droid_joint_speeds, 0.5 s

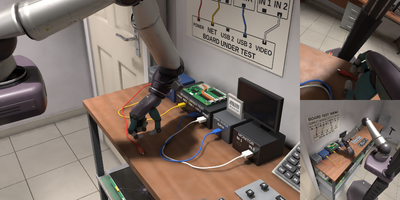R joints 29 72 32 88 140 -74 35, 414 -86 41, -3 -20 -98, -99 14 0, 10, tips 17 29 107, 18 65 108, 7 43 74, -10 40 66, -22 39 60. Torso joints 853. Base. Camera 45 -872 637, 39 79 -47, 88 -47 -5

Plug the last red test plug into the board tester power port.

[-0.02, 0.11, -0.07, 0.05, -0.11, 0.14, 0.02, 0.89, 0.000, 0.000, 0.000, 0.000, 0.000, 0.000, 0.000, 0.000, 0.000, 0.000, 0.000, 0.000, 0.000, 0.000, 0.000, 0.000, 0.000, 0.000, 0.000]
